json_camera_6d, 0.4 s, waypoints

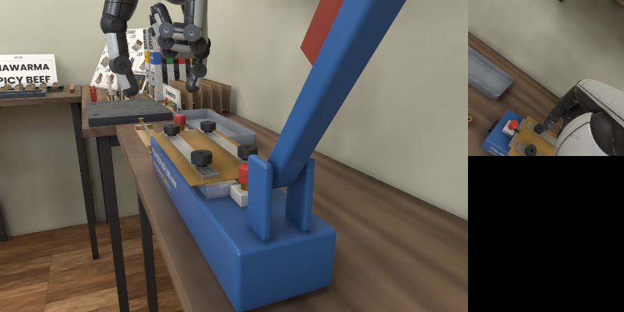R -95 -103 482, 0 95 31, 92 -12 36, 41, tips 22 22 177, 22 106 178, 9 62 106, -14 57 94, -30 56 85. Base. Camera 205, 0 -95 -31
{"arm": {"position": [-0.095, -0.103, 0.482], "rotation": [-0.380, -0.284, 0.880, 0.925, -0.118, 0.361], "gripper": 0.041, "thumb": [0.022, 0.022, 0.177], "index": [0.022, 0.106, 0.178], "middle": [0.009, 0.062, 0.106], "ring": [-0.014, 0.057, 0.094], "little": [-0.030, 0.056, 0.085]}, "base": [0.000, 0.000, 0.000]}

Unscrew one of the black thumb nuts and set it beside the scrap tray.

{"arm": {"position": [-0.096, -0.095, 0.478], "rotation": [-0.386, -0.282, 0.878, 0.922, -0.120, 0.367], "gripper": 0.013, "thumb": [0.023, 0.044, 0.174], "index": [0.024, 0.081, 0.173], "middle": [0.009, 0.062, 0.102], "ring": [-0.014, 0.058, 0.090], "little": [-0.030, 0.056, 0.082]}, "base": [0.000, 0.001, -0.001]}
